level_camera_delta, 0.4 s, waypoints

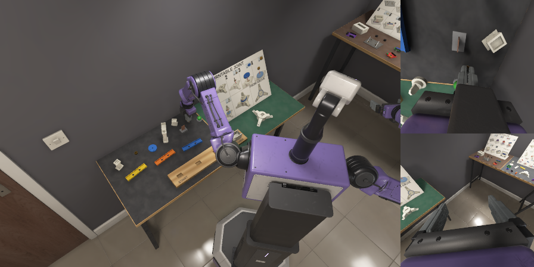R 797 828 766, 20 50 84, 97 -20 -11, 94. L -69 1185 976, -1 100 3, -59 -3 81, 5. Base. Camera 1233, 0 81 59, 100 0 0

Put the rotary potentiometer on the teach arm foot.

R502501499500500500500 L646447468526553510495 B500500500
